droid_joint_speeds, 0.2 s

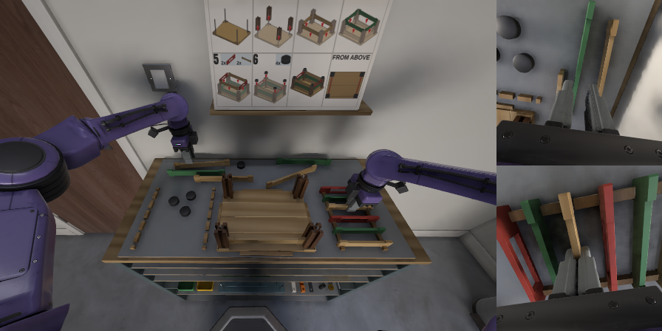R joints 144 61 19 112 -53 -75 -37, 452 -361 42, 0 0 -100, -100 1 0, 7. L joints 111 27 57 64 -34 -94 -34, 629 215 111, 0 0 -100, 100 -2 0, 20. Torso joints 754. Base. Camera 131 -1 591, 69 -1 -72, -1 -100 0

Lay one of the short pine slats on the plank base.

[0.35, 0.00, -0.05, 0.03, 0.28, -0.30, 0.04, 1.00, 0.00, 0.00, 0.00, 0.00, 0.00, 0.00, 0.00, 0.78, 0.000, 0.000, 0.000, 0.00]
